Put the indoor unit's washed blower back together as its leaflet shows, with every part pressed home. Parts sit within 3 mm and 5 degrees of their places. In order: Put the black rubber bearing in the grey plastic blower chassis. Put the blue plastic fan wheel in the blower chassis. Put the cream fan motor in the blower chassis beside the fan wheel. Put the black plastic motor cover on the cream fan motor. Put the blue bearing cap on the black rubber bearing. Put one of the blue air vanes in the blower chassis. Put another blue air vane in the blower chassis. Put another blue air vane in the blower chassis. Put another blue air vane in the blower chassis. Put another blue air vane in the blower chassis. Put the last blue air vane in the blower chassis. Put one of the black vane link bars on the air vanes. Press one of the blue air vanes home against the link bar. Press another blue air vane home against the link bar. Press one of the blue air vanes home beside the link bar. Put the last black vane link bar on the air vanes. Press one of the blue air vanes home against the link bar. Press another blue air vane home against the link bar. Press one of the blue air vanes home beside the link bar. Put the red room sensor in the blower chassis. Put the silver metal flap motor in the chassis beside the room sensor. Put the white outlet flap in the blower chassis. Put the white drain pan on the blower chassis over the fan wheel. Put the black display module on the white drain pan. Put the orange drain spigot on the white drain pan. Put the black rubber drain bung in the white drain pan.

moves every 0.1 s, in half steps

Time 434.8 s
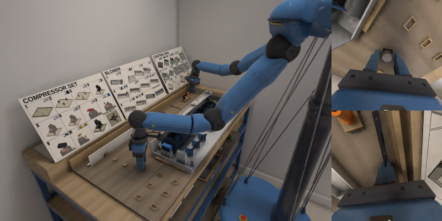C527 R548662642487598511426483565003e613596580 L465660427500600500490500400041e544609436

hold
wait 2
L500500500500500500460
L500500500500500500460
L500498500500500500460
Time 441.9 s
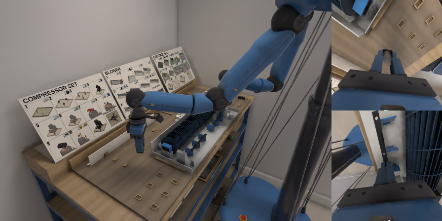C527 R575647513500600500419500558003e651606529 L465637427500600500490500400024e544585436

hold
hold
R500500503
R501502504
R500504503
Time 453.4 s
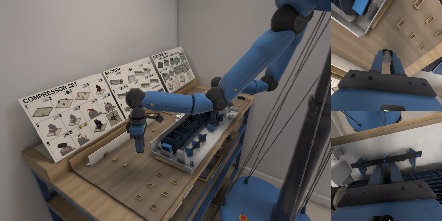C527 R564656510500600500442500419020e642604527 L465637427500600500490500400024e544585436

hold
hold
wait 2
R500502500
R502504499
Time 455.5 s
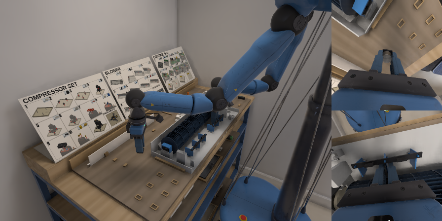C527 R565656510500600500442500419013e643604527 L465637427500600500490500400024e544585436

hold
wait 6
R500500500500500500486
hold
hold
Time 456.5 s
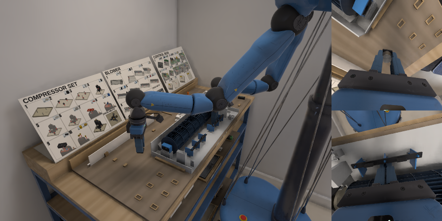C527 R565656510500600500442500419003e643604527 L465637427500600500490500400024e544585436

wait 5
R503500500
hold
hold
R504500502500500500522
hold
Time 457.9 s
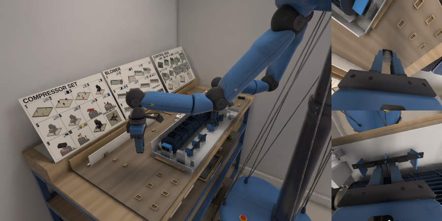C527 R565656510500600500442500419024e643604527 L465637427500600500490500401024e544585436

R499496498
R500488500
R500478500
R500470500
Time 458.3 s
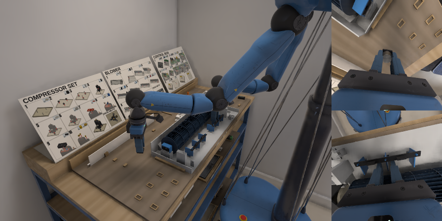C527 R565653510500600500442500419024e643604527 L465637427500600500490500400024e544585436

R502466503
R512470516
R522480531
R528490539
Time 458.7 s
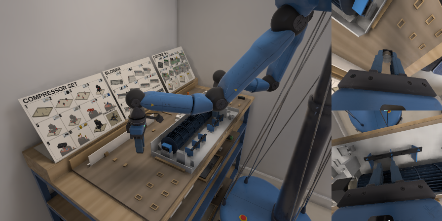C527 R568647515500600500442500419024e645604528 L465637427500600500490500400024e544585436

R531496544
R534502544
R531508540
R517516524
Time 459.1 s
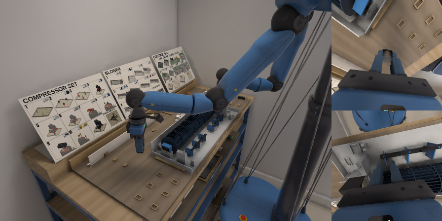C527 R575648524500600500442499419024e652606530 L465637427500600500490500400024e544585436

R505524511
R501528504
R501526502
R500522500
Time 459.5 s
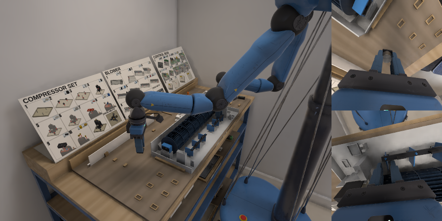C527 R575653525500600500442500419024e654606531 L465637427500600500490500400024e544585436

R500516500
hold
R502502499
hold
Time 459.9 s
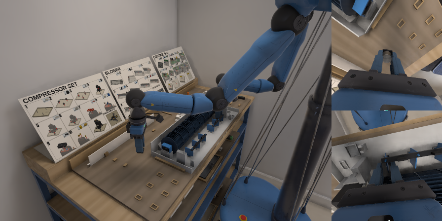C527 R575656525500600500442500419024e654606531 L465637427500600500490500400024e544585436

R500500500
hold
hold
R498498501
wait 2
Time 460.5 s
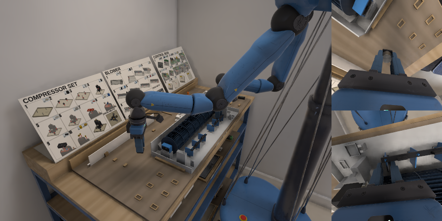C527 R575655525500600500442500419024e654606531 L465637427500600500490500400024e544585436

R498500497
R497500495500500500476
hold
hold
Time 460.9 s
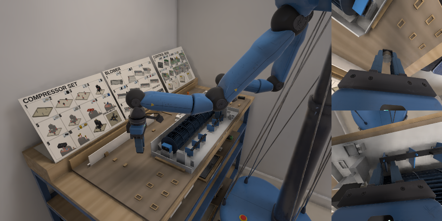C527 R574656524500600500442500419024e653606530 L465637427500600500490500400024e544585436

hold
hold
hold
hold
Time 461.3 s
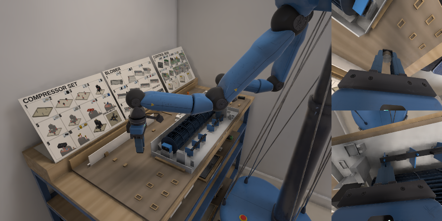C527 R574656525500600500441500419002e653606530 L465637427500600500490500401024e544585436

hold
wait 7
R500500497500500500522
hold
hold
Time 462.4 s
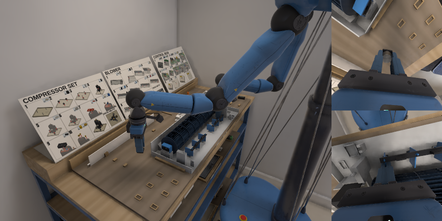C527 R574656524500600500441500419010e653606530 L465637427500600500490500400024e544585436

hold
hold
R501500502
hold
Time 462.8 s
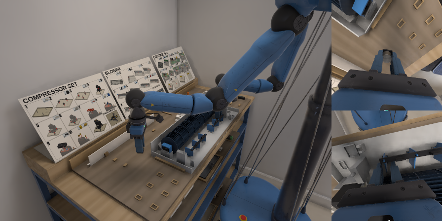C527 R574656524500600500441500419024e653606530 L465637427500600500490500400024e544585436

hold
hold
hold
R500494500
R500486500
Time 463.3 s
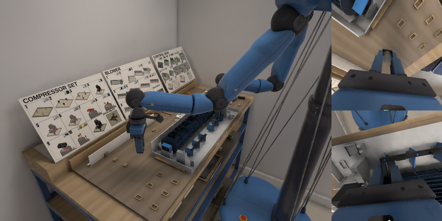C527 R574655524500600500441500419024e653606530 L465637427500600500490500400024e544585436

R500480500
R500478500
R500476500
R499474498
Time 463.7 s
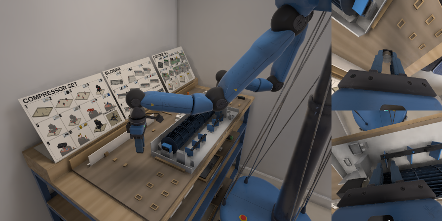C527 R574650524500600500441500419024e652606530 L465637427500600500490500400024e544585436

R489478488
R479484473501498502500
R473492465
R471498459500500500500
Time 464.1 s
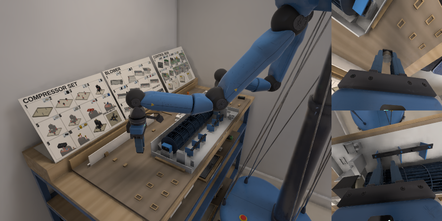C527 R569647518499600501442500419024e648605529 L465637427500600500490500400024e544585436

R468500459
R472502461
R481508474
R490516485
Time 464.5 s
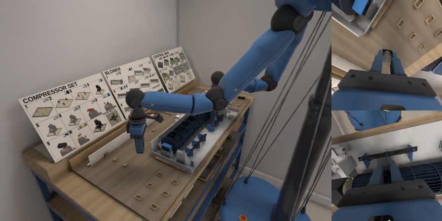C527 R564649511500600501442500419024e641604527 L465637427500600500490500400024e544585436

R497522495
R499522498
R503522500
R504520499
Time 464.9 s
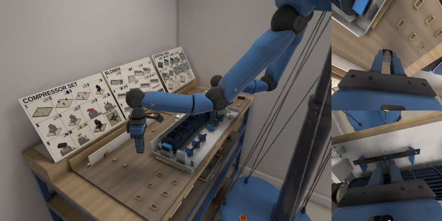C527 R564654511500600500442500419024e642604527 L465637427500600500490500400024e544585436

R503518500
R502514499
hold
hold
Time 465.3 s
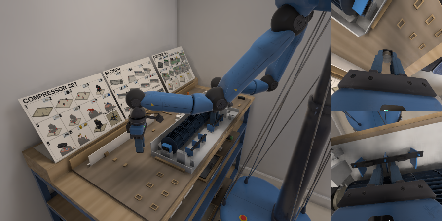C527 R564656511500600500442500419024e642604527 L465637427500600500490500400024e544585436

hold
R500500500500500500476
R499498498
hold
hold
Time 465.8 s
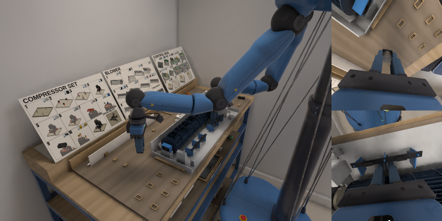C527 R564656510500600500442500419010e642604527 L465637427500600500490500400024e544585436

R500500500
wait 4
R500500500500500500522
hold
hold
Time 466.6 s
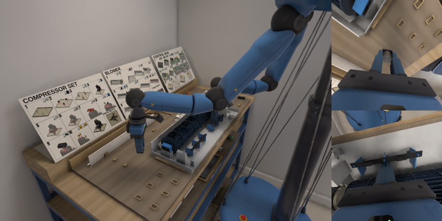C527 R564656510500600500442500419002e642604527 L465637427500600500490500400024e544585436

hold
hold
hold
hold
hold
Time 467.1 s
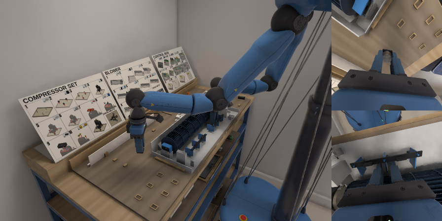C527 R564656510500600500442500419024e642604527 L465637427500600500490500400024e544585436

R501494502
R500486503
R500478500
R500472497
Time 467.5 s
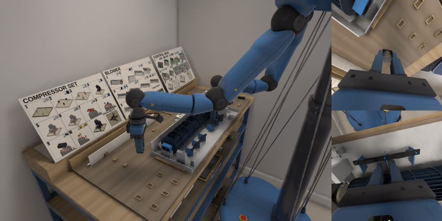C527 R564652511500600500442500419024e642604527 L465637427500600500490500400024e544585436

R499470498
R500470503500500500505
R507466513500506500500
R516462523500514500504
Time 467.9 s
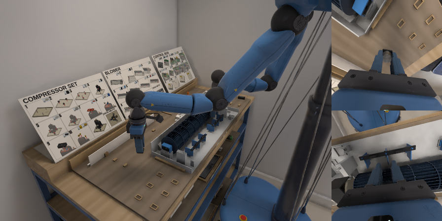C527 R565645512499600500439500421029e641603527 L465637427500600500490500400024e544585436

R526464536498520501500
R531466544500522503500
R533466546499522506500
R533470546498522511500
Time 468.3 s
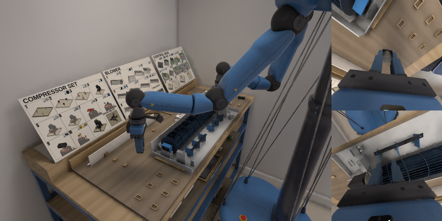C527 R571637522495600499427496432028e648605529 L465637427500600500490500400024e544585436

R530480552498526511503
R527486562499532508500
R524490564499534506500
R523490563501534504505
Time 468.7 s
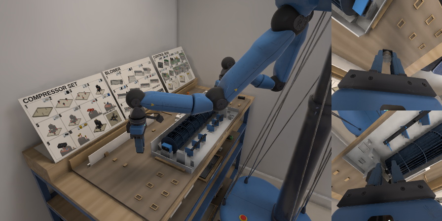C527 R577634535489599500413490452033e657606532 L465637427500600500490500400024e544585436

R524492561501534504500
R527492562500534503500
R529490561500534503500
R527488562501532504500
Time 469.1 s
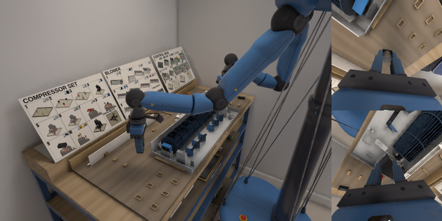C527 R583632549486599502404487476033e662607532 L465637427500600500490500400024e544585436

R523492563501532502500
R516498564500534500505
R505504565499534498500
R498508566498534497500
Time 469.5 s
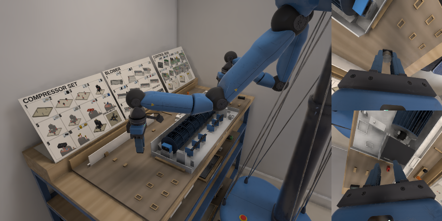C527 R585632563487599505401487502038e661607533 L465637427500600500490500400024e544585436

R495512565497534495500
R493514566495534493500
R493516566497534492500
R493518562497532492500
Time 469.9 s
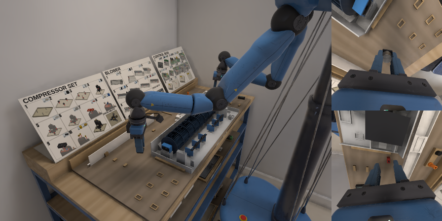C527 R584635576493600504403492525038e653606538 L465637427500600500490500400024e544585436

R493526545494524492500
R494534529493516490503
R498538514497508492500
R500538503
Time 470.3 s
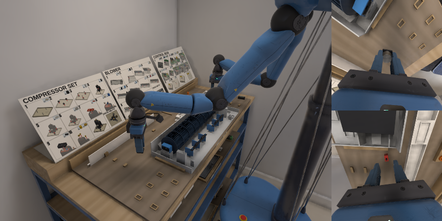C527 R583642583500600500407500538038e648604542 L465637427500600500490500400024e544585436

R499540496500498500500
R498540494500498500503
R498534497500500500495
R499524498
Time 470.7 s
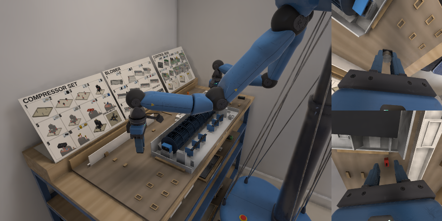C527 R582652583500600500407500538041e649605541 L465637427500600500490500400024e544585436

R502512499
R502504499500500500505
hold
R500498500
hold
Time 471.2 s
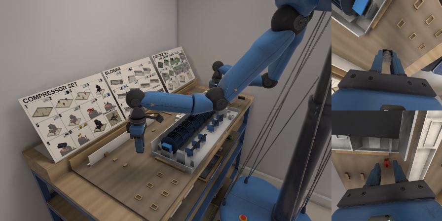C527 R582653583500600500407500538036e650605541 L465637427500600500490500400024e544585436

hold
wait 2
R500506500500500500503
R498512501500500500497
R500516500
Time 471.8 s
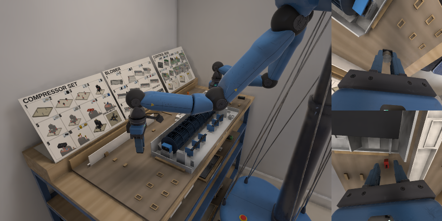C527 R582654583500600500407500538039e649605541 L465637427500600500490500400024e544585436

R503518500500500500492
R503520500
R503520500
R503518500
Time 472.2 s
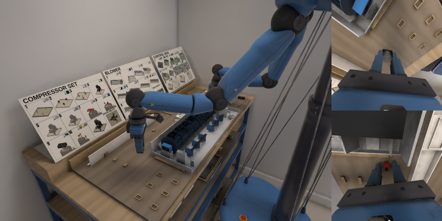C527 R583658583500600500407500538031e650605541 L465637427500600500490500400024e544585436

R503512500
R502506499
hold
R500500500501500502503
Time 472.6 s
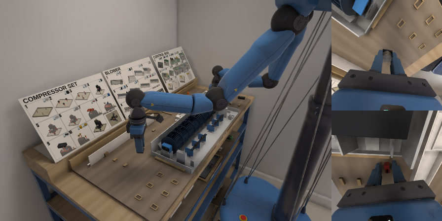C527 R583660583500600500407500538031e650605541 L465637427500600500490500400024e544585436

R500498500501500502469
R500498500500500500500
hold
hold
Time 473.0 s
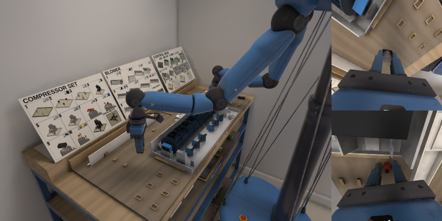C527 R583660583500600500407500538034e650605540 L465637427500600500490500400024e544585436

hold
hold
hold
hold
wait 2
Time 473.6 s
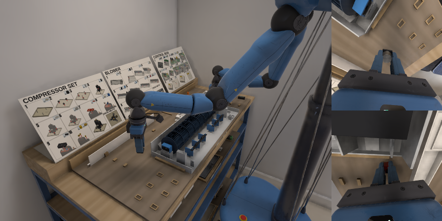C527 R583660583500600500407500538013e650605540 L465637427500600500490500400024e544585436

R503488500
R504476502
R502466503
R502460503500498500500
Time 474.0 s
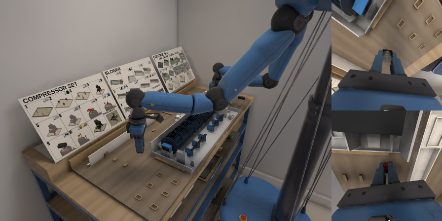C527 R583654583500600500407500537013e650605541 L465637427500600500490500400024e544585436

R508464497500490500500
R516472491499482498500
R521480485499474498500
R524488483500468500500
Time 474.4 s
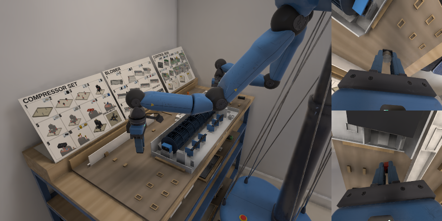C527 R587649581500600500402500522013e652605539 L465637427500600500490500400024e544585436

R528494480500466500500
R529494479500466500500
R529492479500466500500
R529490479500466500500
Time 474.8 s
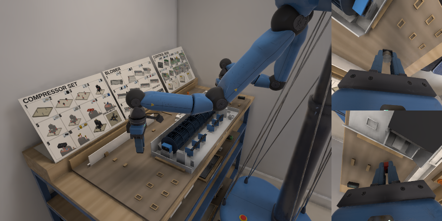C527 R592647577500600500400500499013e658606535 L465637427500600500490500400024e544585436

R527492479500466500500
R524496475499466498500
R520496473499466498500
R518498470500466500500
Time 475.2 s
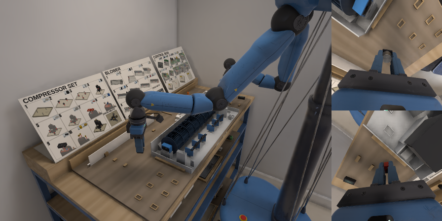C527 R598646571500600500405500469013e664607532 L465637427500600500490500400024e544585436

R516500467500466500500
R513500464500466500500
R510498463500466500500
R509498464500466500500
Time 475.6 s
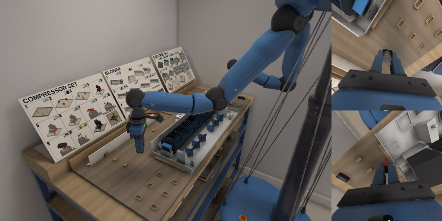C527 R601646563500600501416500445013e670607529 L465637427500600500490500400024e544585436

R510500463497466500500
R510500463498468501500
R506504464500468500500
R500508466500470500500
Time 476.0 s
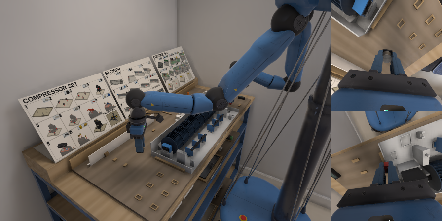C527 R602646555500600500433500426013e675606527 L465637427500600500490500400024e544585436

R491516470500476500500
R484524474500484500500
R483528483498490501500
R489526491
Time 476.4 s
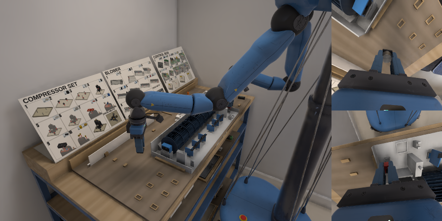C527 R599652550500600500441500419013e675606528 L465637427500600500490500400024e544585436

R495524496500498500500
R502522499
R503518500
R503512500
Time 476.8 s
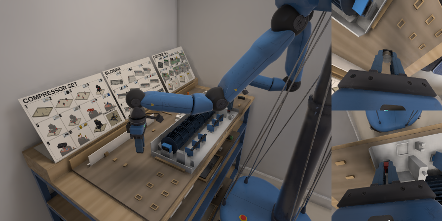C527 R599656550500600500442500419013e676606528 L465637427500600500490500400024e544585436

R500506500
hold
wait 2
R500500500
R500502500
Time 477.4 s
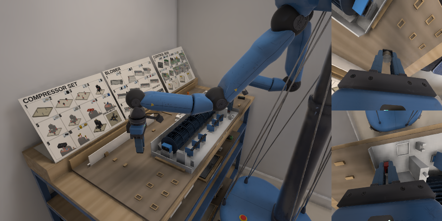C527 R599657550500600500442500419013e676606528 L465637427500600500490500400024e544585436

R500504500
R500506500
R500506500
R500506500
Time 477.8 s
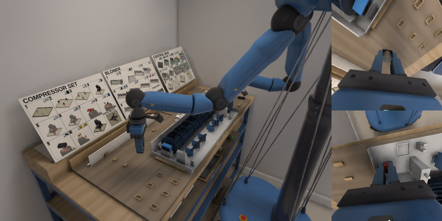C527 R599658550500600500442500419013e676606528 L465637427500600500490500400024e544585436

R500506500
R502504499
R502504499
R502504499
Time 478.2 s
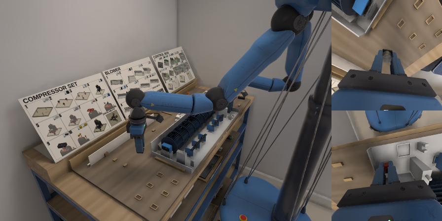C527 R599659550500600500442500419013e676606528 L465637427500600500490500400024e544585436

R500508497
R500510497
R500500500
hold
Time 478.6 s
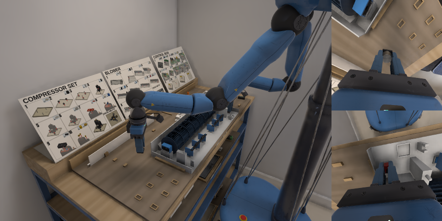C527 R599659550500600500442500419013e676606528 L465637427500600500490500400024e544585436

hold
hold
hold
hold
